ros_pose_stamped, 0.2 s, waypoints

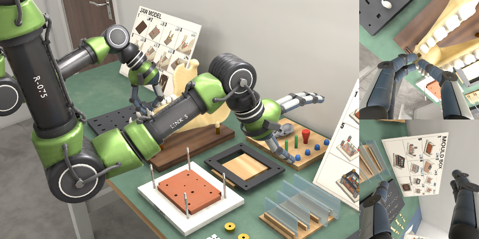R 586 -335 261, 86 -18 -48, 49 -1 87, 126, tips 0 -75 146, 12 74 147, -12 74 147. L 486 179 150, 0 1 -100, 72 -70 0, 1, tips 0 7 144, 12 -13 146, -12 -11 145. Base. Camera -93 -938 809, 45 74 -49, 82 -57 -10
right_pose: {position: {x: 0.5859, y: -0.3348, z: 0.2611}, orientation: {x: 0.641, y: 0.574, z: 0.303, w: 0.409}}
right_gripper: {position: 0.1261}
right_thumb: {thumb_x: 0.0000, thumb_y: -0.0749, thumb_z: 0.1456}
right_index: {index_x: 0.0115, index_y: 0.0737, index_z: 0.1467}
right_middle: {middle_x: -0.0115, middle_y: 0.0737, middle_z: 0.1467}
left_pose: {position: {x: 0.4864, y: 0.1786, z: 0.1497}, orientation: {x: -0.922, y: -0.388, z: -0.001, w: 0.003}}
left_gripper: {position: 0.0014}
left_thumb: {thumb_x: 0.0000, thumb_y: 0.0066, thumb_z: 0.1437}
left_index: {index_x: 0.0115, index_y: -0.0128, index_z: 0.1462}
left_middle: {middle_x: -0.0115, middle_y: -0.0110, middle_z: 0.1453}
base: {forward: 0.0000, left: 0.0000, turn_left: 0.000}

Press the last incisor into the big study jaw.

right_pose: {position: {x: 0.5865, y: -0.3344, z: 0.2612}, orientation: {x: 0.642, y: 0.576, z: 0.304, w: 0.404}}
right_thumb: {thumb_x: 0.0000, thumb_y: -0.0748, thumb_z: 0.1456}
right_index: {index_x: 0.0115, index_y: 0.0736, index_z: 0.1468}
right_middle: {middle_x: -0.0115, middle_y: 0.0736, middle_z: 0.1468}
left_pose: {position: {x: 0.4866, y: 0.1792, z: 0.1501}, orientation: {x: -0.919, y: -0.395, z: -0.002, w: 0.001}}
left_gripper: {position: 0.0044}
left_thumb: {thumb_x: 0.0000, thumb_y: 0.0080, thumb_z: 0.1438}
left_index: {index_x: 0.0115, index_y: -0.0148, index_z: 0.1462}
left_middle: {middle_x: -0.0115, middle_y: -0.0119, middle_z: 0.1454}
base: {forward: 0.0003, left: -0.0001, turn_left: 0.000}
